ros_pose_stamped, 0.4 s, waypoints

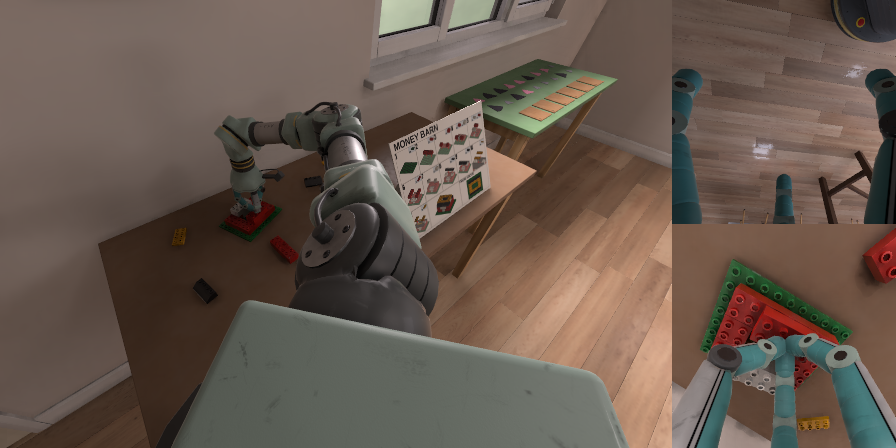R 407 -617 824, 2 0 -100, 27 96 0, 0, tips 0 -6 145, 7 5 146, -7 5 146. L 50 608 1085, 0 0 -100, 0 -100 0, 142, tips 0 82 147, 71 -41 147, -71 -41 147. Base. Head -78 47. Camera 39 -76 1403, 14 -66 -73, -98 -21 0
right_pose: {position: {x: 0.4073, y: -0.6172, z: 0.8242}, orientation: {x: 0.137, y: 0.990, z: 0.000, w: 0.008}}
right_gripper: {position: 0.0000}
right_thumb: {thumb_x: 0.0000, thumb_y: -0.0060, thumb_z: 0.1453}
right_index: {index_x: 0.0066, index_y: 0.0049, index_z: 0.1462}
right_middle: {middle_x: -0.0072, middle_y: 0.0053, middle_z: 0.1458}
left_pose: {position: {x: 0.0498, y: 0.6084, z: 1.0847}, orientation: {x: 1.000, y: -0.001, z: -0.001, w: 0.001}}
left_gripper: {position: 0.1421}
left_thumb: {thumb_x: 0.0000, thumb_y: 0.0820, thumb_z: 0.1466}
left_index: {index_x: 0.0711, index_y: -0.0410, index_z: 0.1465}
left_middle: {middle_x: -0.0711, middle_y: -0.0410, middle_z: 0.1465}
base: {forward: 0.0000, left: 0.0000, turn_left: 0.000}
head: {pan: -1.357, tilt: 0.824}

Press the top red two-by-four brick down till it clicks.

right_pose: {position: {x: 0.4055, y: -0.6150, z: 0.8076}, orientation: {x: 0.137, y: 0.991, z: 0.001, w: 0.002}}
right_thumb: {thumb_x: 0.0000, thumb_y: -0.0063, thumb_z: 0.1460}
right_index: {index_x: 0.0027, index_y: 0.0007, index_z: 0.1437}
right_middle: {middle_x: -0.0009, middle_y: -0.0016, middle_z: 0.1440}
left_pose: {position: {x: 0.0505, y: 0.6087, z: 1.0846}, orientation: {x: 1.000, y: -0.001, z: -0.001, w: 0.000}}
base: {forward: 0.0000, left: 0.0001, turn_left: 0.000}
head: {pan: -1.352, tilt: 0.824}
